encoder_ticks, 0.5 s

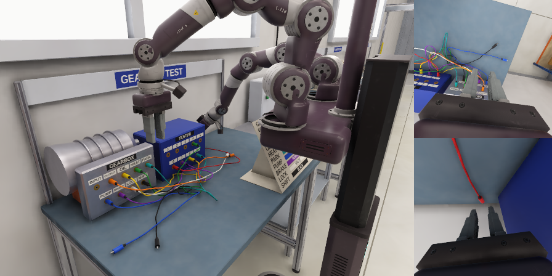R joints -2 70 23 60 -45 -17 31, 665 -125 939, 62 22 -75, -33 94 0, 25. L joints 41 -14 71 68 0 55 -40, 329 422 1176, 0 0 -100, -1 100 0, 25. Torso joints 893. Base. Camera -201 861 1431, 58 -73 -36, -79 -62 0
2029,2842,2304,2727,1534,1858,2397,25,2515,1888,2854,2827,2047,2672,1588,25,893,0,0,2048

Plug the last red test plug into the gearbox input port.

2029,2886,2373,2578,1454,1873,2473,25,2514,1897,2843,2836,2046,2666,1589,25,895,0,0,2048
